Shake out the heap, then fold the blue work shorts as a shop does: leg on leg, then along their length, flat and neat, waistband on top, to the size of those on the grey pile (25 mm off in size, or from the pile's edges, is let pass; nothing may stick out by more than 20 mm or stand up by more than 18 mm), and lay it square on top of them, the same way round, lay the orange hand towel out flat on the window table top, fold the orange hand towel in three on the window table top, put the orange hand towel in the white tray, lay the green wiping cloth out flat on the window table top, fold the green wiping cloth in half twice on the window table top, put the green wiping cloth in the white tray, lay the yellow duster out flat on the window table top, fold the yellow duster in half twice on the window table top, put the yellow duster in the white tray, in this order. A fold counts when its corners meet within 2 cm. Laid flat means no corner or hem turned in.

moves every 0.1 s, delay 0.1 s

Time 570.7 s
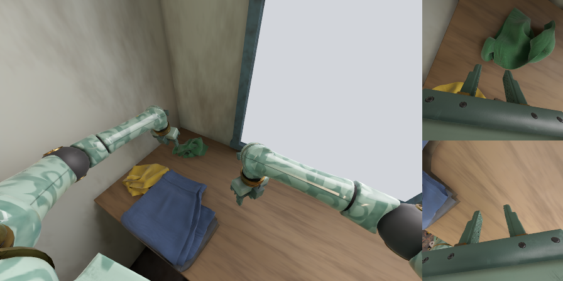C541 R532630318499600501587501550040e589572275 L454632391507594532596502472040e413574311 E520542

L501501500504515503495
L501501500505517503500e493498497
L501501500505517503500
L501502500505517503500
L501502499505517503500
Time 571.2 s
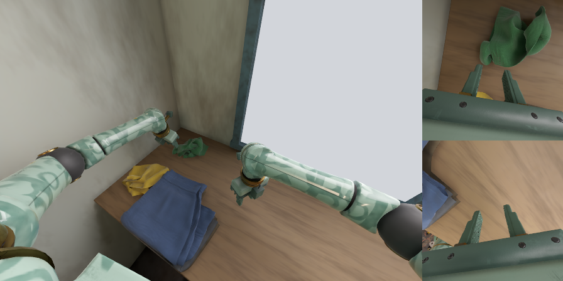C541 R532630318499600501587501550040e589572275 L455633391511592536585510448037e410574310 E520542

L501501499505517503500
L501501499505517503500
L501501499505517503503
L501501499505516503497
L501501499505516503500
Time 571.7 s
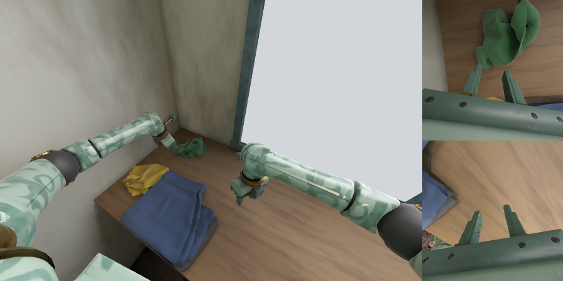C541 R532630318499600501587501550040e589572275 L455634391518590540563520425040e407574308 E520542

L502501499505517503500
L502501499505517503500
L502502499505517503500
L502502499505517504500
L502501499505517503497
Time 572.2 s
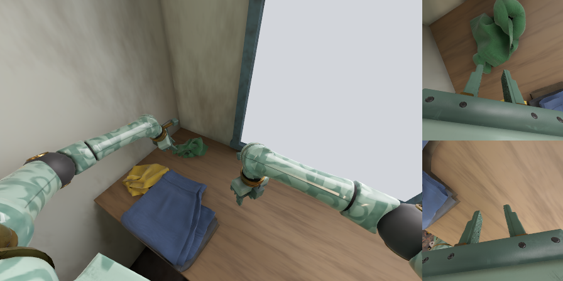C541 R532630318499600501587501550040e589572275 L456635391526587541536531412034e406575307 E520542

L501501499505517503507
L501501499505517503500
L501501498505517503500
L502502499505516503500
L502506500504512503500
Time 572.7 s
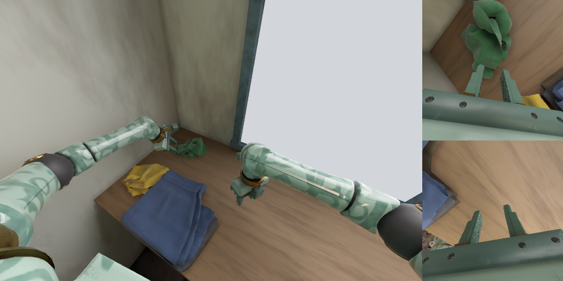C541 R532630318499600501587501550040e589572275 L457636390533585540505541409031e405575306 E520542

L503511501502508502503
L503512502501505501500
L502510502500502500496
L501506500500500500500
hold
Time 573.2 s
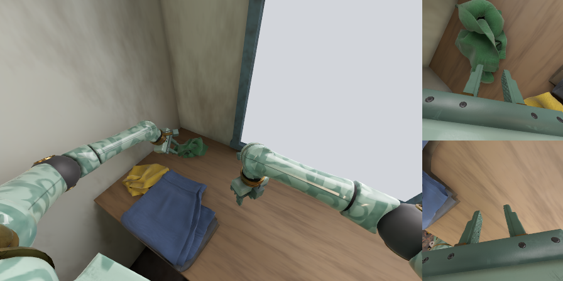C541 R532630318499600501587501550040e589572275 L458641391536585538491544411031e408578307 E520542

hold
hold
L500499500
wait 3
L501502501
L502505502
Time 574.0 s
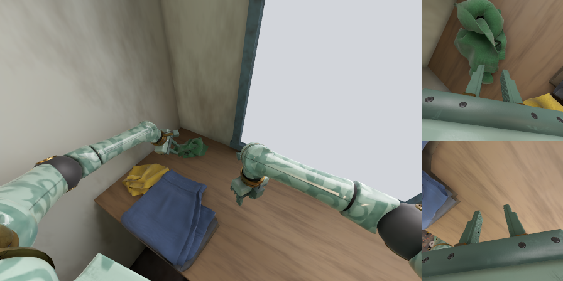C541 R532630318499600501587501550040e589572275 L458642391536585538491544411030e409578307 E520542

L504509503
L505512505
L505513505
L505513505500500500495
L503509504
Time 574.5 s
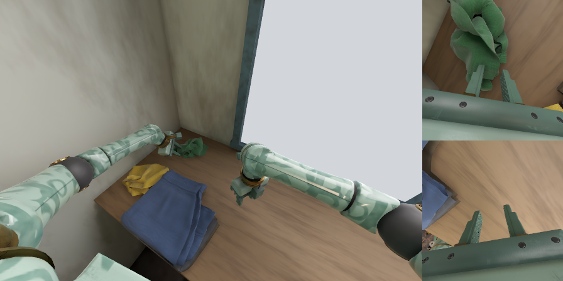C541 R532630318499600501587501550040e589572275 L460648394536585538491544411030e414580308 E520542

L502505502
hold
hold
hold
L500500500500500500493
hold
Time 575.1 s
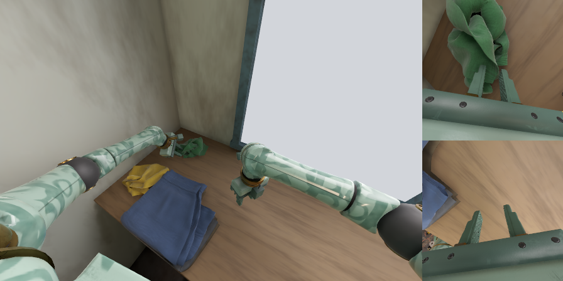C541 R532630318499600501587501550040e589572275 L461650395536585538491544411025e417581309 E520542

L500499499
L500499499
hold
L500499500500500500492
L500499499
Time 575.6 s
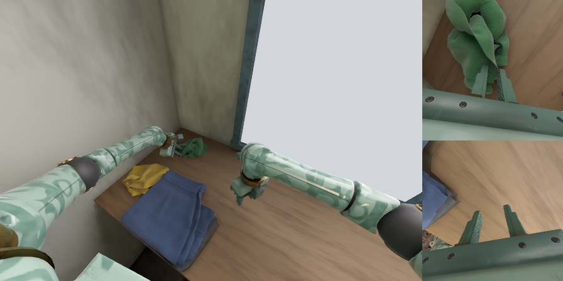C541 R532630318499600501587501550040e589572275 L461650395536585538491544411018e417581309 E520542

hold
L500500499
hold
L500500499500500500497
L500500499500500500508
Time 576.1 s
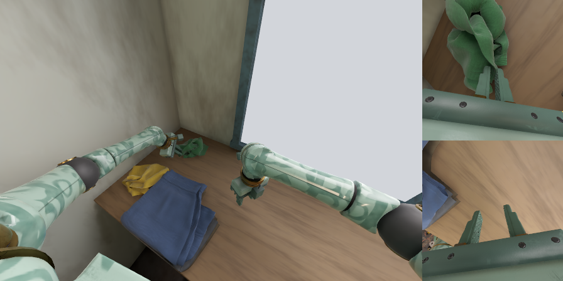C541 R532630318499600501587501550040e589572275 L461650394536585538491544411005e417581309 E520542

hold
hold
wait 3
L500499500501500500497
hold
L500499499500500500500
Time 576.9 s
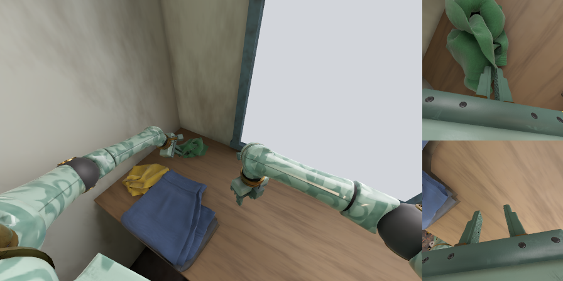C541 R532630318499600501587501550040e589572275 L461650394536585538491544411008e417582309 E520542

hold
hold
hold
L500499500500500500505
hold
L500500500500500500495
